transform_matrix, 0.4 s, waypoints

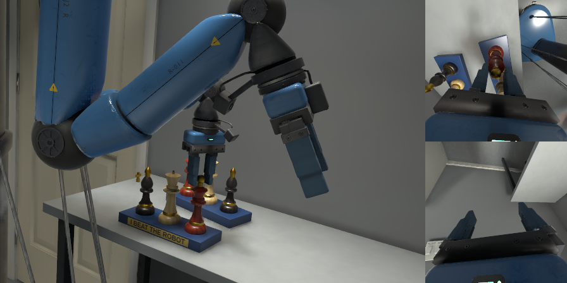R 375 -358 328, 41 -20 -89, 49 87 3, 94. L 354 141 165, -1 0 -100, -95 -30 0, 34. Base. Camera 86 -852 467, 27 94 -19, 96 -26 10
right matrix: -0.768 0.490 0.413 0.375 0.448 0.871 -0.200 -0.358 -0.458 0.031 -0.889 0.328; gripper: 0.094
left matrix: 0.303 -0.953 -0.005 0.354 -0.953 -0.303 0.002 0.141 -0.004 0.004 -1.000 0.165; gripper: 0.034
base: 0.000 0.000 0.000

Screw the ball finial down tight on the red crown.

left matrix: 0.364 -0.932 0.002 0.354 -0.932 -0.364 -0.002 0.141 0.002 -0.002 -1.000 0.165; gripper: 0.000
